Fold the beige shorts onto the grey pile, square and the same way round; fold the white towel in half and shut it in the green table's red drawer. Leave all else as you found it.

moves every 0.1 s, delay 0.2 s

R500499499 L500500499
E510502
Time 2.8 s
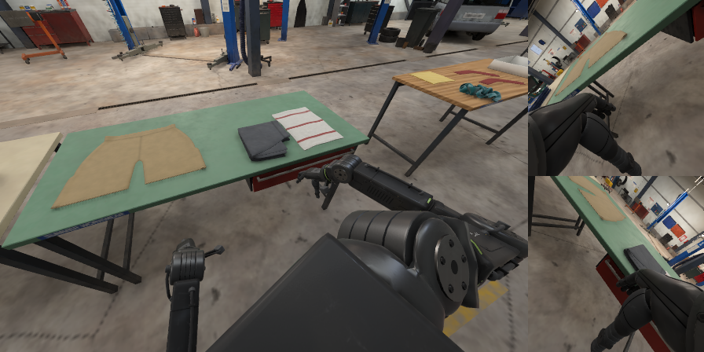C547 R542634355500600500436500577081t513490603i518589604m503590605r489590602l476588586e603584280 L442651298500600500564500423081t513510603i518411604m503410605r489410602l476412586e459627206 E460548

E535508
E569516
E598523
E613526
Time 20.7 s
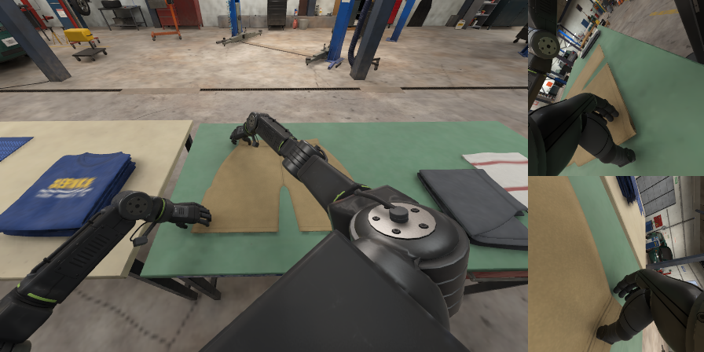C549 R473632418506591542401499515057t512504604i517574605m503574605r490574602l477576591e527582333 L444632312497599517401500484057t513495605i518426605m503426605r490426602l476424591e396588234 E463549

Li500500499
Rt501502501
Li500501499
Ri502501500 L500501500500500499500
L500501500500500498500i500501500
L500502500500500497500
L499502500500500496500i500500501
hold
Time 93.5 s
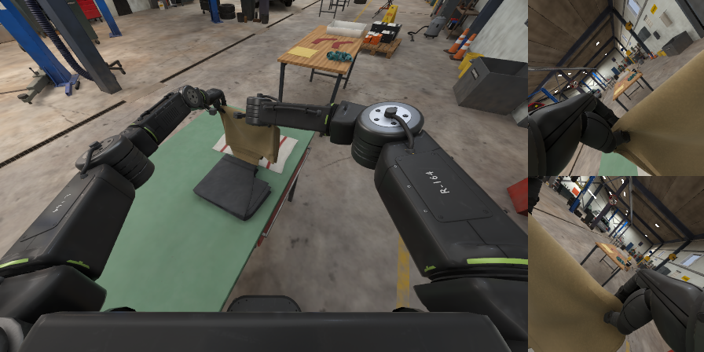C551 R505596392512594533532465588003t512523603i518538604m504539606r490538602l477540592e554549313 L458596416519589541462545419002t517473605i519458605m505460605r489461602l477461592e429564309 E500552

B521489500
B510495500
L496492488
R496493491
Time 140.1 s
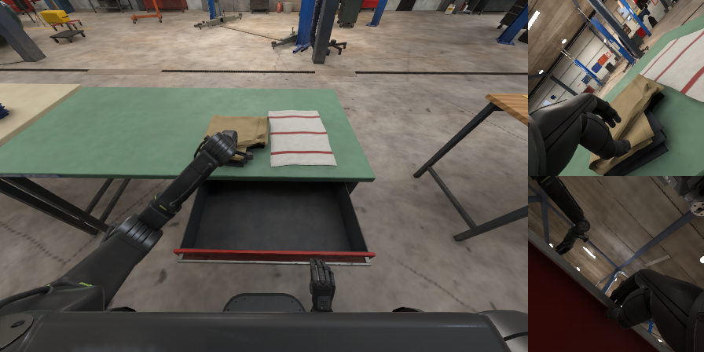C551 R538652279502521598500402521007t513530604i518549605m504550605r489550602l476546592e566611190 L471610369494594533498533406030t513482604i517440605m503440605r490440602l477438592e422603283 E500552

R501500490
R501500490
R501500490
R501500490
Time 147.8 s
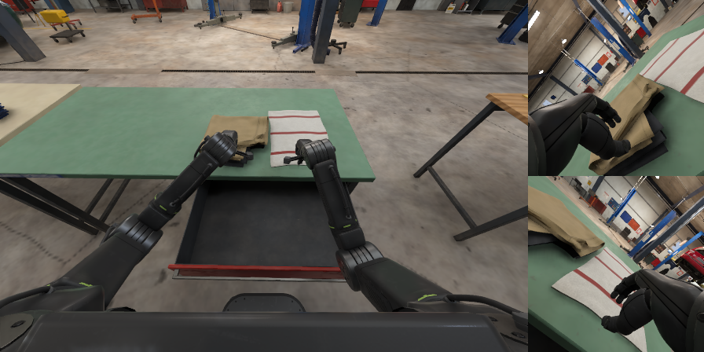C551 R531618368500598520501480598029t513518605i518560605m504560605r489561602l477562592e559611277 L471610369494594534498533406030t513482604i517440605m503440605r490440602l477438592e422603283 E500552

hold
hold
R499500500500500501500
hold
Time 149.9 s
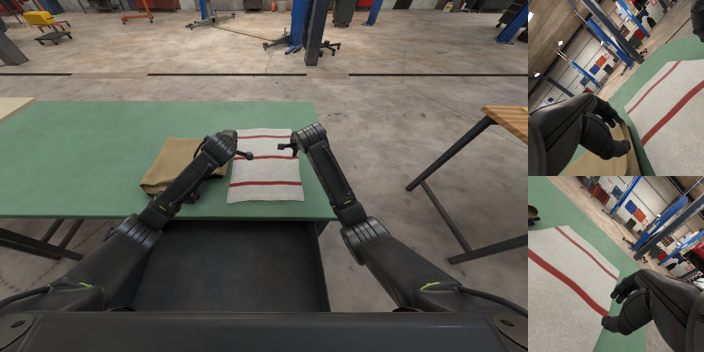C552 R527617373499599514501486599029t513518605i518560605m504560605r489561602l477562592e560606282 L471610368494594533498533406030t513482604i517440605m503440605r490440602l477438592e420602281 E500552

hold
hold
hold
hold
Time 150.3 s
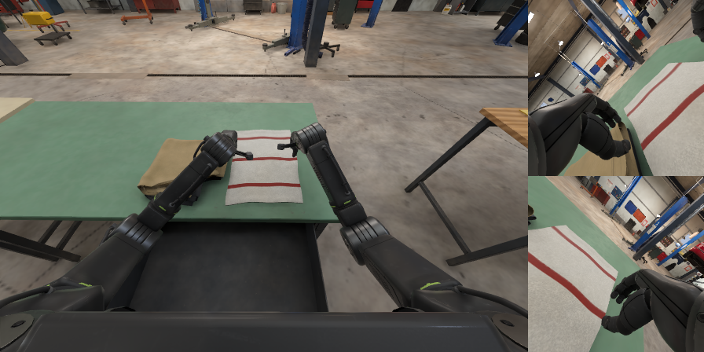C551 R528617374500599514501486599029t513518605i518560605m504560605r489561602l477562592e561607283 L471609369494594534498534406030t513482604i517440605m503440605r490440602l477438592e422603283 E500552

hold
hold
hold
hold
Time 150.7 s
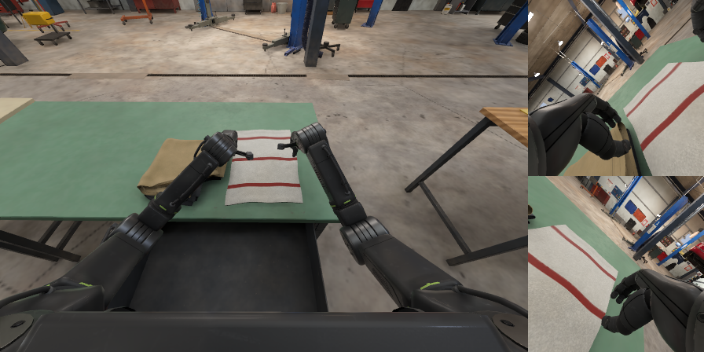C551 R528617374500599514501486599029t513518605i518560605m504560605r489561602l477562592e561606283 L471610369494594533498533406030t513482604i517440605m503440605r490440602l477438592e422603283 E500552

hold
R500500500t500495500i500505500m500505500r500505500l500505500 L501501501499500500500t500506500i500494500m500494500r500494500l500494500
R500501501499500499500t500489500i500510500m500511500r500511500l500511500e504494505 L501503503498500500500t500511500i500489500m500488500r500488500l500488500
R500502503498499499500t500485500i500515500m500515500r500514500l500512500e506491508 L502507507496499500500t500515500i500485500m500485500r500484500l501488500
R501504505497499498500t500488500r500511500l500509499e507489511 L503510510494499500500
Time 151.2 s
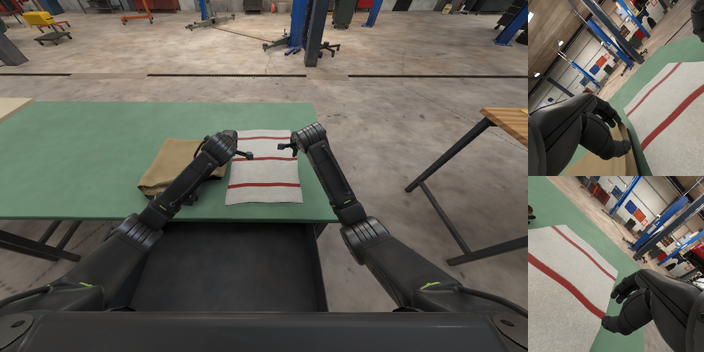C551 R528617374500599514501486599034t513516605i518563605m504563605r489563602l477565592e561606283 L471610369494594533498533406035t513484604i517437605m503437605r490437602l477435592e422602283 E500552

R501506507496499498500e505488512 L504514512492499500500r500494500l501497499
R501508507495499498500l500503499e503487513 L504516513491498500500l500497499
R500509507495499497500e502487513 L503518513490498500500
R501510507494499497500e501487512 L503518513490498500500l499497499
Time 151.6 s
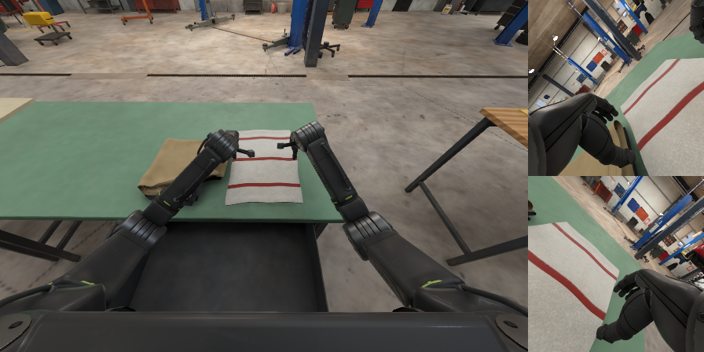C551 R528619376502599511500489599060t513503605i518576605m504576605r489576602l477574592e563603287 L472614372494596526499526404061t513497604i517424605m503424605r489423602l478425592e425601286 E500552

R500511506494498497500e501487512 L502519511489499500500
R501512506495498497500e500488511 L502519510490499500500
R500513505495499498500e500489509 L501520507490499500500
R500514504496499498500e500491507 L501521506491498500500
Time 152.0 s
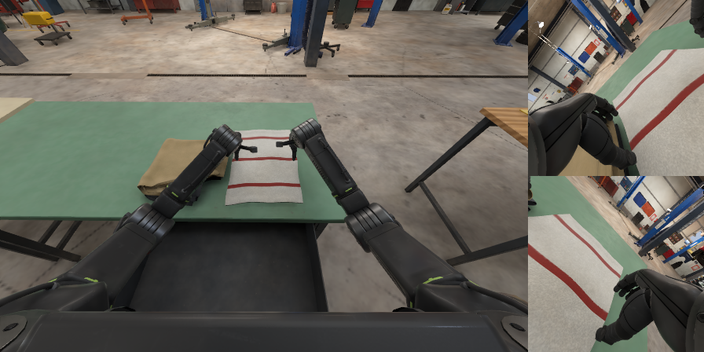C551 R528622378505600504498496600061t512502605i518576605m504576605r489576602l477578590e564599290 L473620376493599515501515401062t513498604i517424605m503424605r489423602l477422591e430599289 E500552

R500516503e499494505 L500521504492499500500
R500517502 L499522503494499500500
R500517501 L498520502495499500500
R500516500e500499500 L498519501496500500500
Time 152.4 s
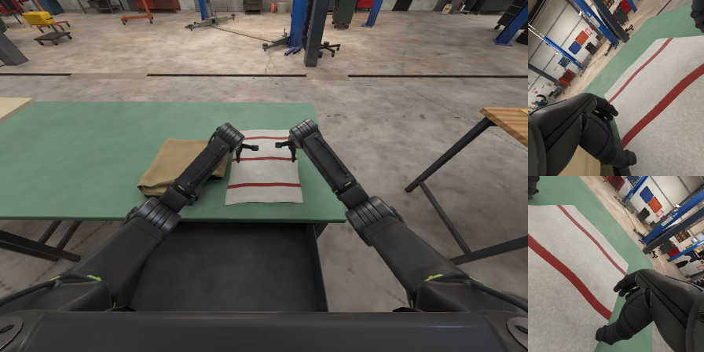C551 R528627379507600500497500600061t512502605i518576605m504576605r489576602l477578590e564597291 L473626378493600505502505400062t513498604i517424605m503424605r489423602l477422591e433598291 E500552

R500514500e502498501 L499515500497500500500
R500510500e504496502 L499511500498500500500e501496503
R500506499 L499507499
hold
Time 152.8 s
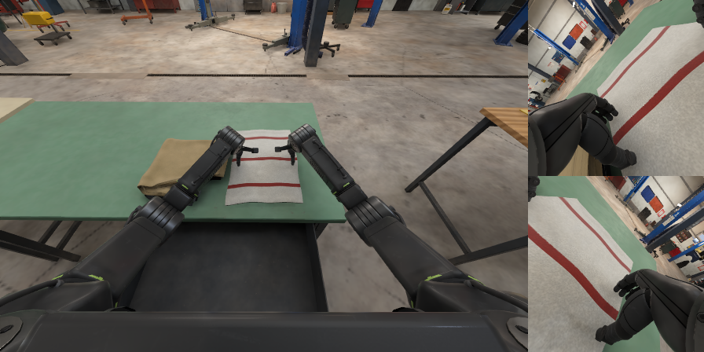C551 R528633380507600500497500600061t512502605i518576605m504576605r489576602l477578590e564597291 L473633378493600501502501400062t513498604i517424605m503424605r489423602l477422591e435598291 E500552

R500501499
hold
hold
hold
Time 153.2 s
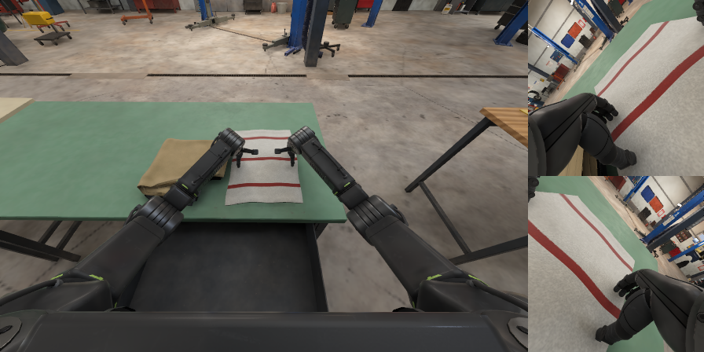C551 R528634380507600500497500600061t512502605i518576605m504576605r489576602l477578590e565597292 L472634378493600500503500400062t513498604i517424605m503424605r489423602l477422591e434597292 E500552

R500500499
R500501499 L500501499
R500503498 L500502499
R501504498 L500503499
R501504499 L499503499
R501504499 L499503499
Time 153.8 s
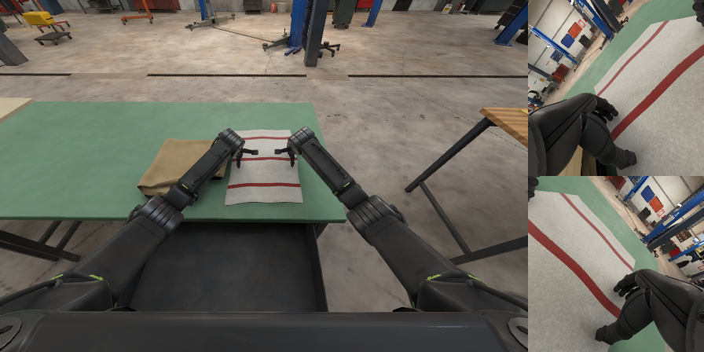C551 R528635380507600500497500600061t512502605i518576605m504576605r489576602l477578590e564597291 L472635378493600500503500400062t513498604i517424605m503424605r489423602l477422591e434597292 E500552

R501504499 L499504499
R501504499 L500504499
Lt499500500
Rm499500500
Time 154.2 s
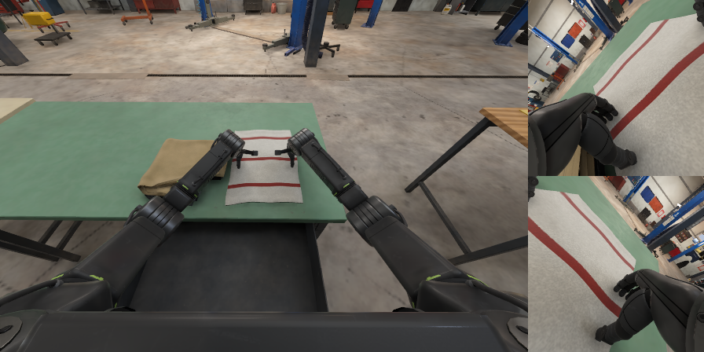C551 R528635380507600500497500600062t513502605i518576605m504576605r489576602l477578590e564597292 L472635379493600500503500400062t513498604i517423605m503424605r489423602l477422591e434598292 E500552

Ri499500500
Li501500500
hold
Lt499500501
hold
Li500501501
Rm500501501 Lm500500501
hold
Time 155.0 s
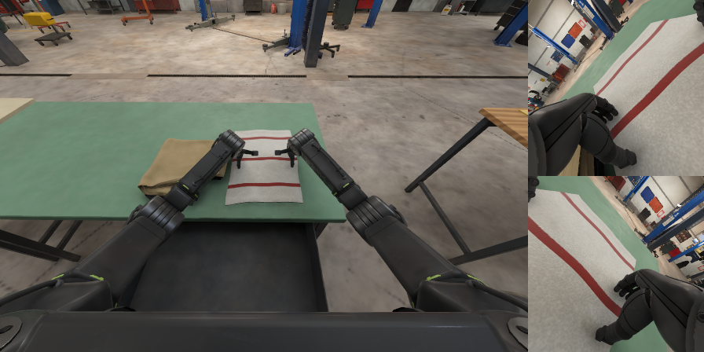C551 R528635381507600501497500600062t513502605i517576605m503576605r489576602l477578590e564597292 L472635379493600500503501400062t513498605i518423605m503424605r489423602l477422591e435598292 E500552

Lt500497500i500503500m500502500r500505500l500504501
R501503499t500505500i500494500m500495500r500495500l500495501 L499503499t500484500i500509500m500505500r500506500l500505501
Lt502469496i500517499m500509499
Rr500495500 Lt503460491i500522498m500512499r500503500l500503500
Rt500505500i500494500m500495500r500495500l500494500 L500503500t504464486i500523495m500515497r500506500l500506500
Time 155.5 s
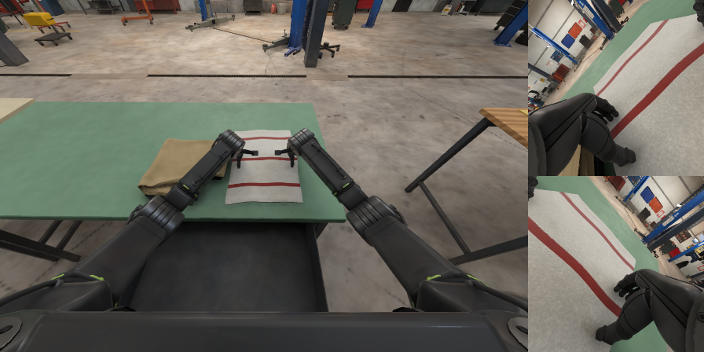C551 R528635381507600501497500600057t513504604i517574605m503574605r489573602l477574591e564597292 L472635379493600500503500400045t513487605i518431606m503428605r490428602l477427592e435598292 E500552

Rt500505500i500494500m500495500r500495500l500494500 L500502500t503474487i499523494m500518497r500511500l500511500
Rt500505500m500495500r500495500l500495500 L500501499t501485492i499519494m500515497r500515500l500514500
Rt500505500i500494500m500495500r500495500l500495500 L500501498r500514500l500513500
Rt500505500m500495500r500495500l500494500 L499502498t502484491i500519494m500511498r500511500l500510500
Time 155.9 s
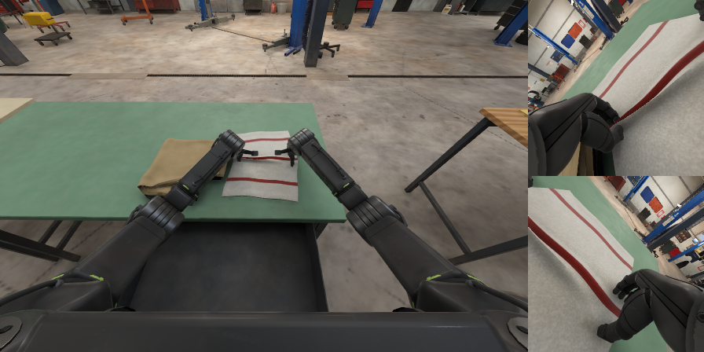C551 R528635380507600501497500600050t512507604i518569605m503569605r489567602l477568592e564597292 L472635379493600500503501400004t515461599i517445604m503444603r489439602l477438592e435598292 E500552

Rt500505500i500495500m500495500r500495500 L499503499t502482490i500520493r500507500l500507500
Rt500505500i500495500m500495500r500495500l500495500 Lm501511497r500505500l500505500
Rt500505500i500495500m500495500r500495500l500495500 Lt502480489i499521492m501511496r500504499l500504500
Rt500505500m500495500r500495500l500495500 Lt503479488i499522492m501512496r500504499
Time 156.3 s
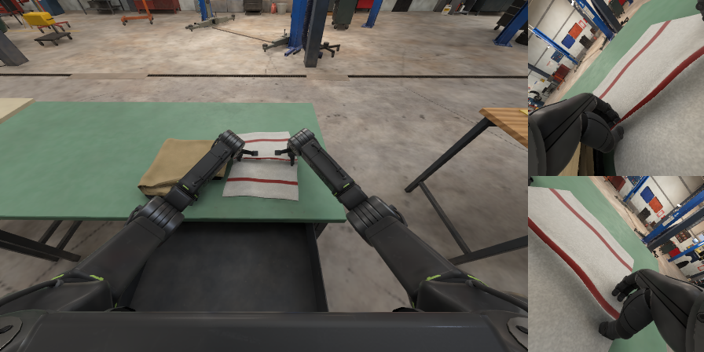C551 R528635381507600501497500600041t512511604i518565605m503564605r489561602l477562592e564597292 L472635379493600501503501400002t515461599i517446605m503447605r489450603l477449592e434598292 E500552

Rt500505500i500496500m500495500r500495500l500495500 Li500522491l500502500
Rt501505500i500496500m500495500r500495500l500495500 Lt503478487i502522491m500512495r500503500l500502500
Rt501505500i500496500m500495500r500495500l500495500 Lt504477486i503523491m500512495r500503500l500502500
Rt501505500i500496500m500495500r500495500l500495500 Lm501512495
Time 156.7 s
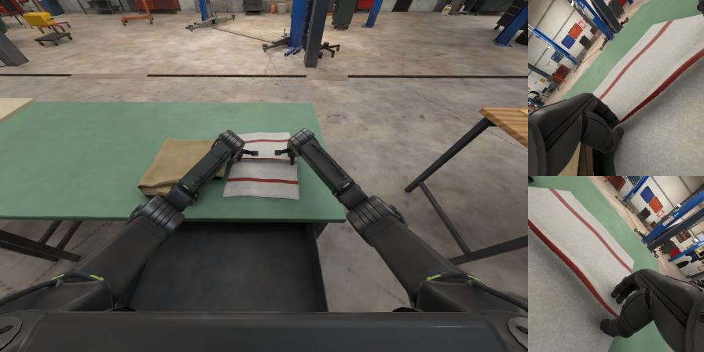C551 R528635381507600501497500600033t512514604i518561605m503559605r489555602l477555592e564597292 L473635379493600501502501400002t513462600i513447605m503448605r489452602l477452592e434598292 E500552

Rt500505500i500496500m500495500r500495500l500495500 Ll500501500
Rt500506500i500496500m500495500r500495500l500495500 Lt504476486m501513495r500503499l500501500
Rt500506500i500496500m500495500r500495500l500495500 Li504523490l500501500
Rt500506500i500496500m500495500r500494500l500495500 Lt504475485l500501500
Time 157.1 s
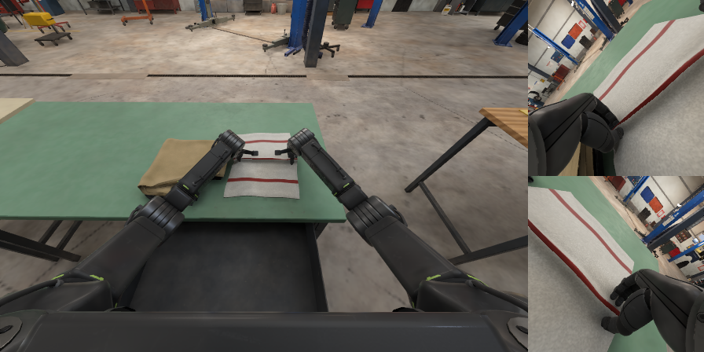C551 R528635381507600500497500600024t512518605i518556605m504553605r489549602l477549592e564597292 L473635379493600501502501400001t513462600i513448605m503449605r489454603l477453592e435598292 E500552

Rt501507500i500496500m500495500r500494500l500495500 L499503499i503524490m502513494l500501500
Rt501507500m500495500r500494500l500495500 Ll500501500
Rt501507500i500497501m500495500r500494500l500495500
Rt501507500i500497501m500495500 Lr501502500l500501500
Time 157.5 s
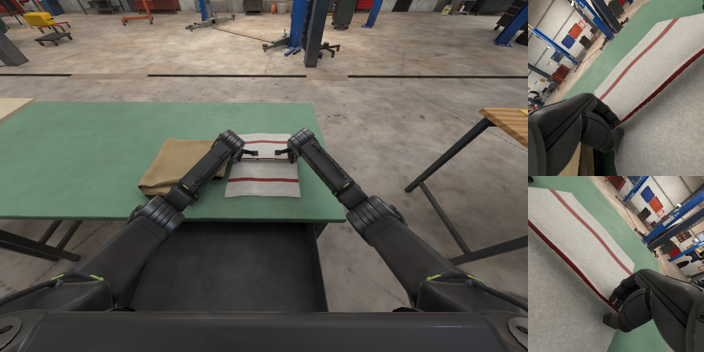C551 R528635381507600500497500600013t512524605i518552605m504548605r489542603l477543592e564597292 L472635379493600501503501400001t515463601i517448606m503450606r489455602l477455592e435598292 E500552

R501503500t501508499i500496500m500495500 Lt502474484
Rt501509499i500494499m500494499r501499499
Rt501504499i500494500m500493499 L500503499
R500503499i500494500m500498499 Lr500502499
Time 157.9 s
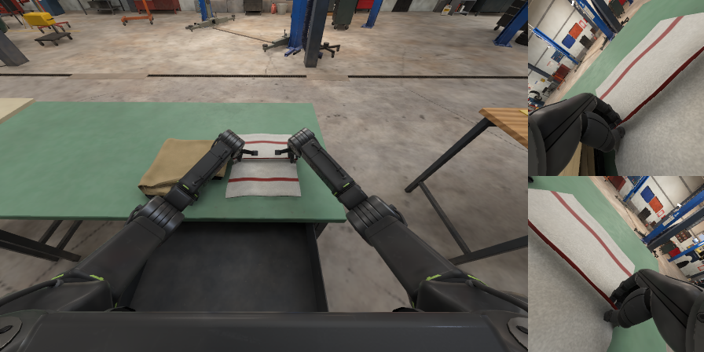C551 R528635381507600500497500600008t512526606i518548606m503544606r489538603l477540592e564597292 L472635379493600501503501400001t515463601i518448606m504450606r489455603l477455592e435598292 E500552

Ri500493499
Ri500492498
Rt502521494i499490496m500494497 L501503498
Rt504534485i498484492m501489495
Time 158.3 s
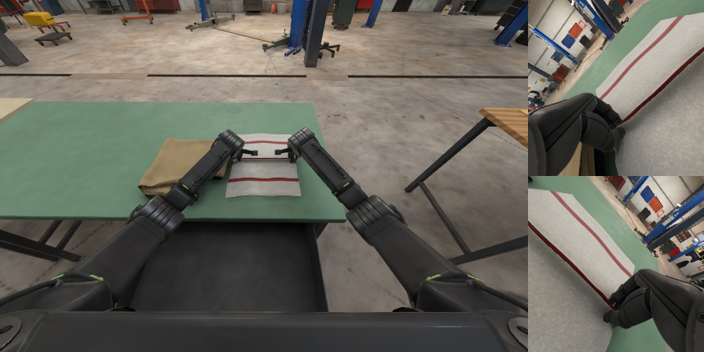C551 R528635381507600500497500600007t512525606i518544606m503544606r490538602l477540592e564597292 L472635379493600501503501400001t515463601i518448606m504450606r489455603l477456592e434598292 E500552

Rt506544475i497479488m501486493 Lm500513494
R501503499
hold
Li498524489
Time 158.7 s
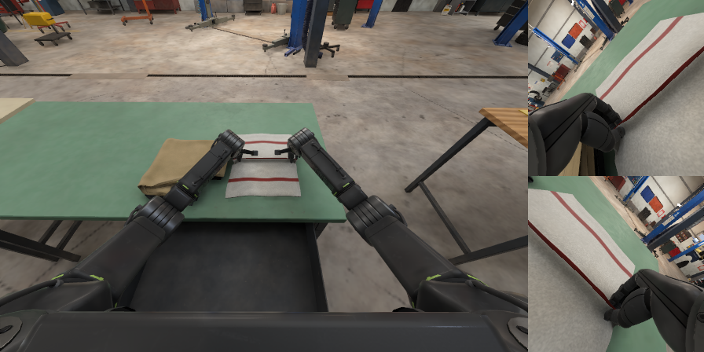C551 R528635381507600500497500600004t512527605i518543606m505544606r490539602l477540592e564597292 L472635379493600501503501400001t515463601i518448606m503450606r489455603l477456592e434598292 E500552

L500503499r500502499
hold
hold
hold
R501504499
hold
R501503499
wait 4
Lt503473484
hold
hold
Lm501514494l500501500
Lr501502499
Li498525489
Lt503472483r501503500
hold
L500503499l500501500
Li498525488m503514493r500503499
hold
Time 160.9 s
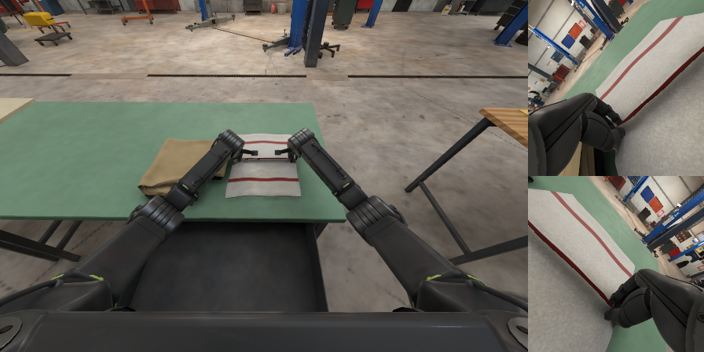C551 R528635381507600500497500600004t512527605i518543606m504544606r490539602l477540592e564597292 L472635379493600501503501400001t515463602i518449606m501451606r489456603l477456592e434598292 E500552

hold
R501504500
hold
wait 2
R501499499501500500500 L501498499
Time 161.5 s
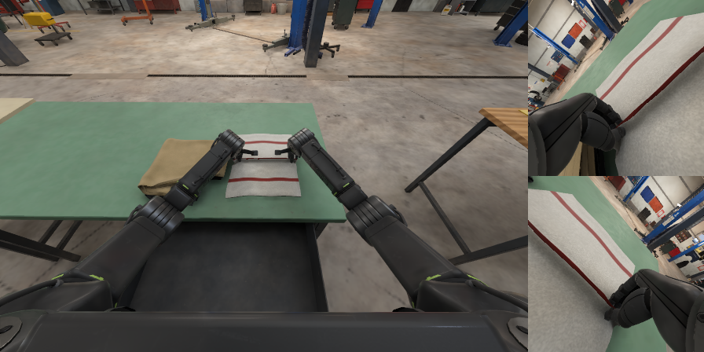C551 R528635381507600500497500600004t512527605i518543606m504544606r490539602l477540592e564597292 L472635379493600501503501400001t516463602i519449606m504451606r489457603l477457592e435598292 E500552

R501494499 L501493499501500500500
R501486499503501500500 L500485500502500500500
R500477498504501500500 L500477499504501500500
R500468496505501500500i498478489 L500468499505501500500t502471482
R499463495506501500500 L500463498505501501500
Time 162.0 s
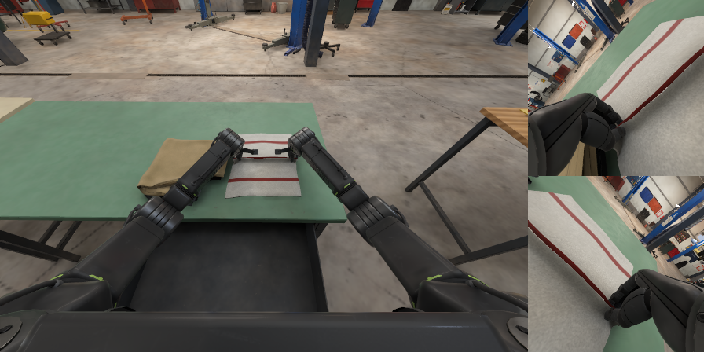C552 R528632380507600502498498600004t512528605i518543605m504544607r490539602l477540592e565597291 L472632379493600502502502400001t516463602i519448606m504451606r489457603l477457592e433597291 E500552

R500460495506501500500 L500460499506501501500
R500460496506501500500t507542476i498478488m501485492 L500460499506500501500
R500460496507501500500 L500460498507500500500
R500460495508501500500m501485492 L500460498507501500500
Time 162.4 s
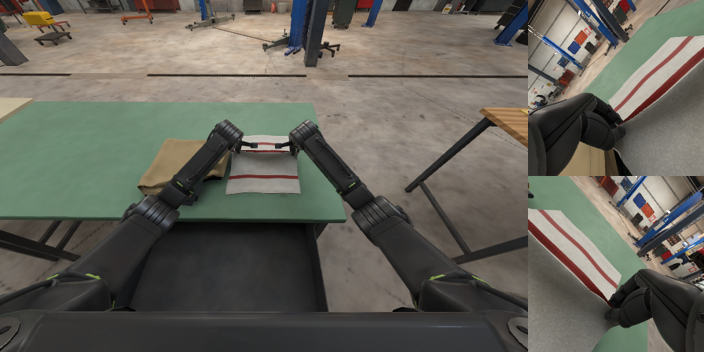C551 R528621379507599509499491600003t512527605i517543606m504544607r490539602l477540592e568596291 L472620379492599508501508400001t516463602i519448606m504451607r489457603l477457592e431596293 E500552

R500460493510501500500 L499460496509501500500
R500460492511500500500i498477488 L499460494511501500500e489494502
R500460490512500500500 L500460492513501500500e482490502
R500460489513500500500e514493500 L500460490513501500500i497526488e475483504
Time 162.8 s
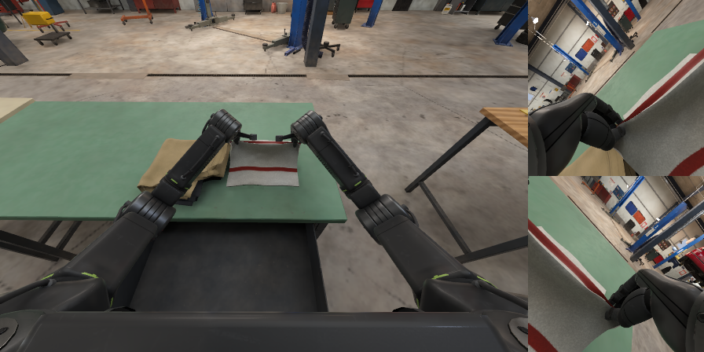C551 R528608378507598518500482598003t512528605i518544606m503544607r490539602l477540592e570595291 L472608379493598517501517402001t516463601i519448607m504451607r489457603l477457592e429594293 E500552

R500460488513501500500e524483503 L500460488513501500500e469475506
R500461487513501500500e533471507 L500461487513501500500e467469506
R500464487512501500500e535464508 L500464486512501500500e468466506
R500468487511501500500t507542476e533462508 L500468487511500500500e471466505
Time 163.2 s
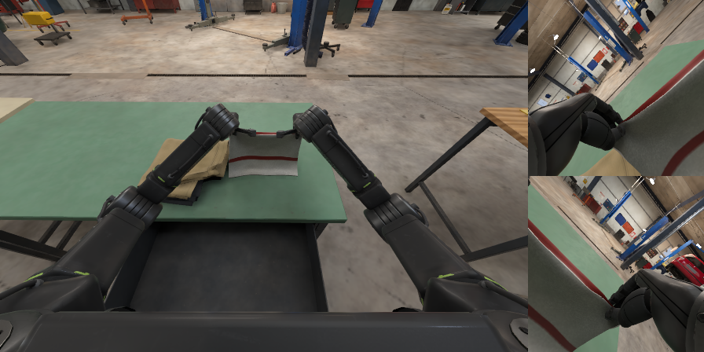C551 R528596375507594532500468595003t512528605i518544606m503545607r490539602l477540592e577591292 L472595376493595531500531405001t516462601i519448607m504450607r489457603l477457592e420588294 E500552

R500474489509500500500e526467506 L499475488509500499500e477471504
R500481491506500501500e519473504 L499481490506500499500e483477503
R501488495504500501500m502483490e512483503 Le490485501
L500493496502501500500m500515492l500501500
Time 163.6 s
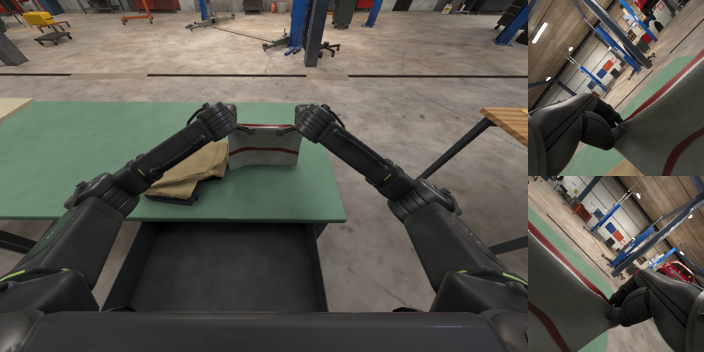C551 R528587373508590542501458591003t511529605i518545606m503545608r490539602l477540592e586581294 L472587373493591542500542409001t516462601i519447607m504450607r489457603l477457592e412578296 E500552

hold
Ri498475487
L500499499500500500500i497527487
R500499498
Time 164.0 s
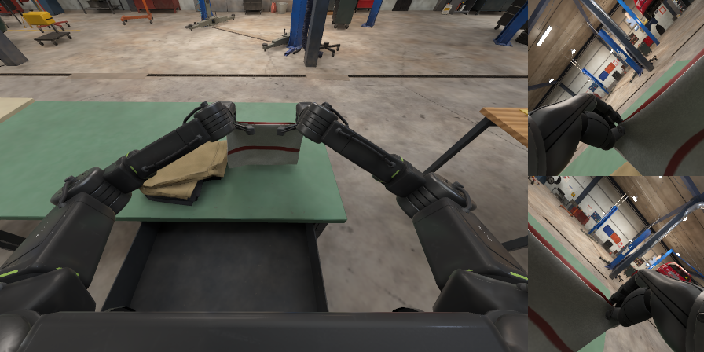C551 R528585372507590544501456590003t511529605i517545606m502545608r490539602l477540592e587579294 L472585372493590543499543410001t516462601i519447607m503450607r489458603l477458592e411576296 E500552

hold
hold
hold
hold
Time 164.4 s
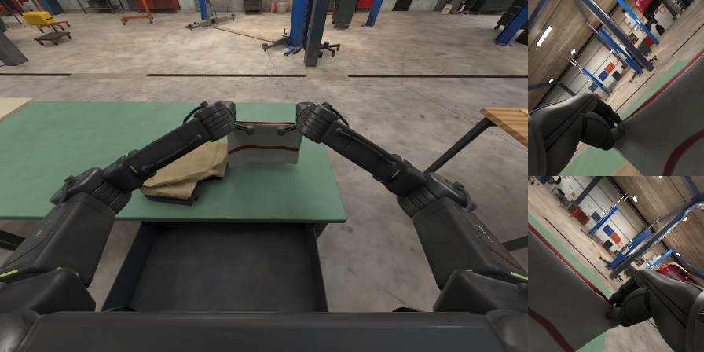C551 R528585372507590543501456590003t511529605i517545606m502545608r490539602l477540592e587579294 L472585372493590543499543410000t515462601i518447607m503450607r489458603l477458592e411576296 E500552

hold
hold
hold
hold
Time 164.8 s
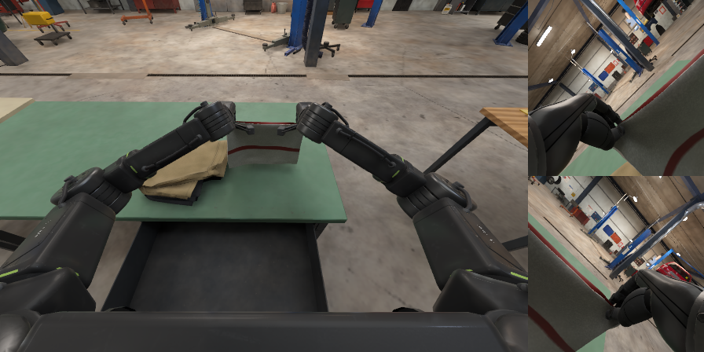C551 R528585372507590543501456590003t511529605i517545606m502545608r490539602l477540592e587579294 L472585372493590543499543410000t515462601i518447607m503450607r489458603l477458592e411576296 E500552

hold
hold
hold
hold
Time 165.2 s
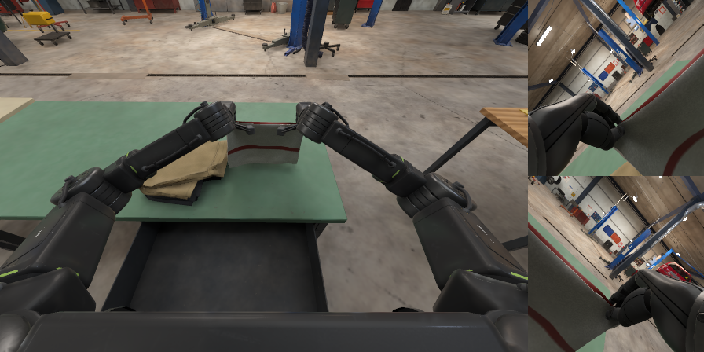C551 R528585372507590543501456590003t511529605i517545606m502545608r490539602l477540592e587579294 L472585372493590543499543410000t515462601i518447607m503450607r489458603l477458592e411576296 E500552

hold
hold
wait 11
B494501500
B484502500
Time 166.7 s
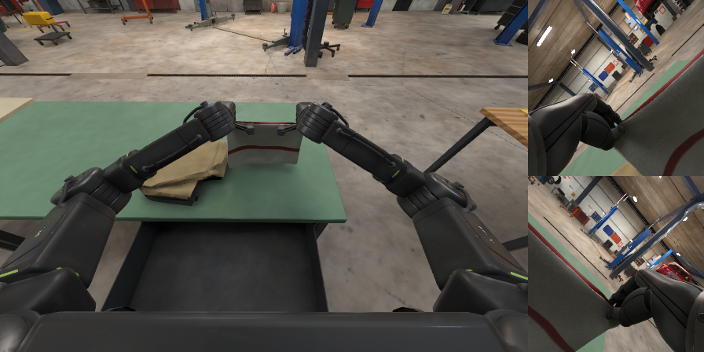C551 R528585372507590543501456590003t511529605i517545606m502545608r490539602l477540592e587579294 L472585372493590543499543410000t515462601i518447607m503450607r489458603l477458592e411576296 E500552

B472504500
R499496494 B461506499
B451508499
B443509499
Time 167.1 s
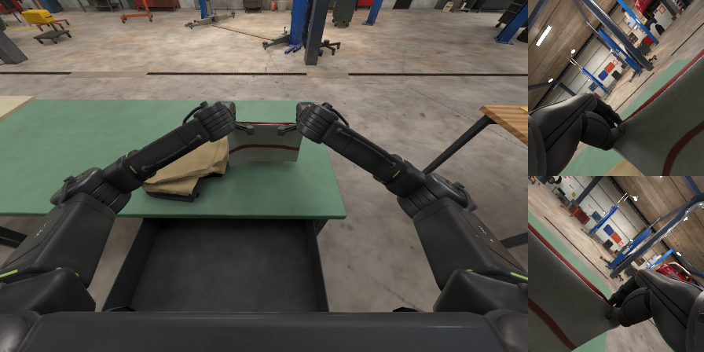C552 R528586371507590543501457590003t511529605i517545606m502545608r490539602l477540592e587578290 L472585371493590543499543410000t515462601i518447607m503450607r489458603l477458592e410576292 E500552

B438509500
B435509500
B434510499
B434510499
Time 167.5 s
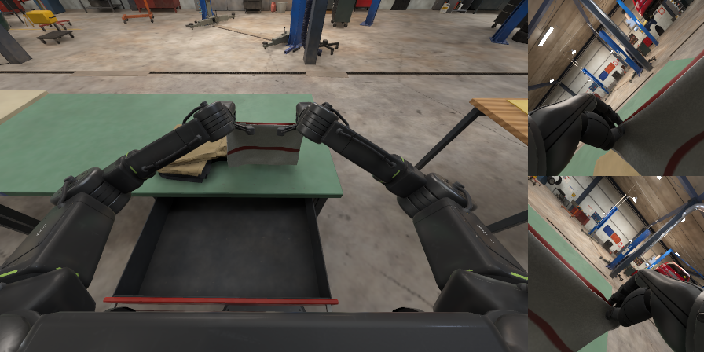C551 R528585372507590543501456590003t511529605i517545606m502545608r490539602l477540592e587579290 L472585372493590543499543410000t515462601i518447607m503450607r489458603l477458592e410576292 E500552

B438509499
B444508500
B452507499
B461506499
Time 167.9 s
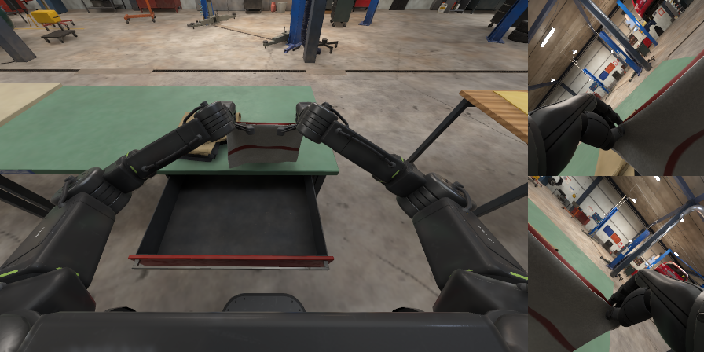C551 R528585372507590544501456590003t511529605i517545606m502545608r490539602l477540592e587579292 L472585373493590543499543410000t515462601i518447607m503450607r489458603l477458592e411576294 E500552

B471505500
B483503500
hold
hold
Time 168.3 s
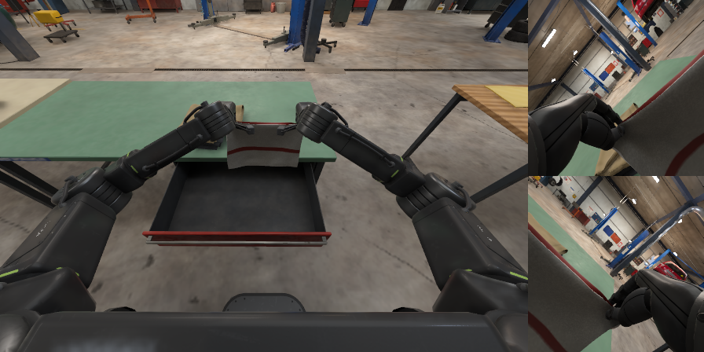C551 R528585373507590544501456590003t511529605i517545606m502545608r490539602l477540592e587579295 L472585373493590543499543410000t516462601i518447607m503450607r489458603l477458592e411576297 E500552

hold
hold
hold
hold
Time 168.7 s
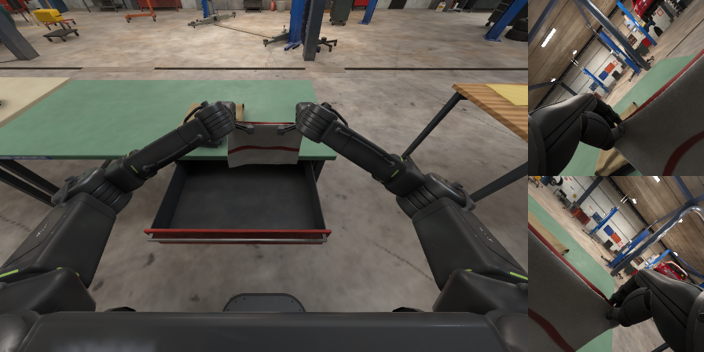C552 R528586372507590543501457590003t511529605i517545606m502545608r490539602l477540592e587579293 L472586372493590543499543410000t516462601i518447607m503450607r489458603l477458592e411576295 E500552

hold
hold
hold
hold
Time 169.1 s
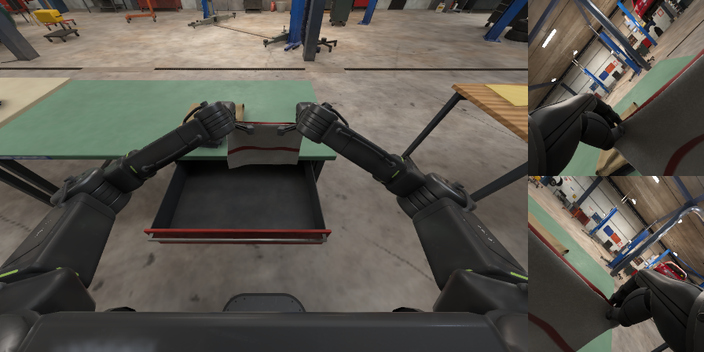C551 R528585372507590543501456590003t511529605i517545606m502545608r490539602l477540592e587579294 L472585372493590543499543410000t516462601i518447607m503450607r489458603l477458592e411576296 E500552

hold
hold
hold
hold
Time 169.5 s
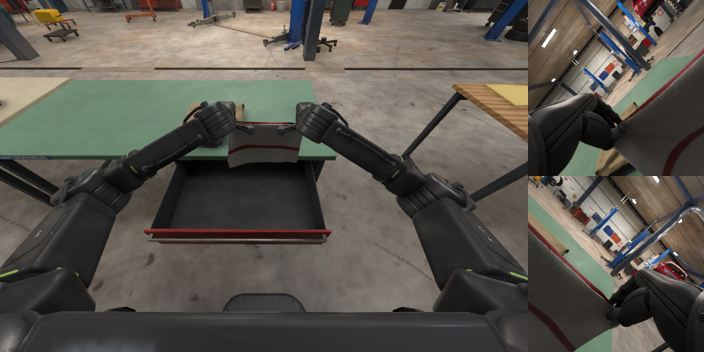C551 R528585372507590543501456590003t511529605i517545606m502545608r490539602l477540592e587579294 L472585372493590543499543410000t516462601i518447607m503450607r489458603l477458592e411576296 E500552

hold
hold
hold
hold
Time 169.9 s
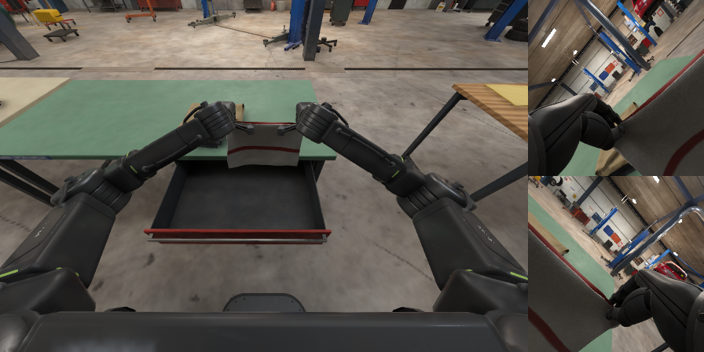C551 R528585372507590543501456590003t511529605i517545606m502545608r490539602l477540592e587579294 L472585372493590543499543410000t516462601i518447607m503450607r489458603l477458592e411576296 E500552

hold
hold
hold
hold
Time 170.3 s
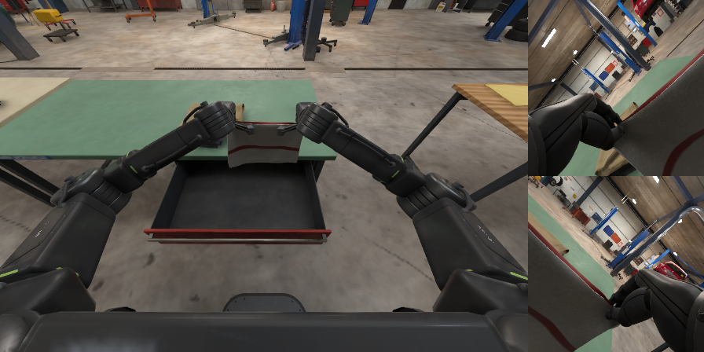C551 R528585372507590543501456590003t511529605i517545606m502545608r490539602l477540592e587579294 L472585372493590543499543410000t515462601i518447607m503450607r489458603l477458592e411576296 E500552

hold
hold
hold
hold
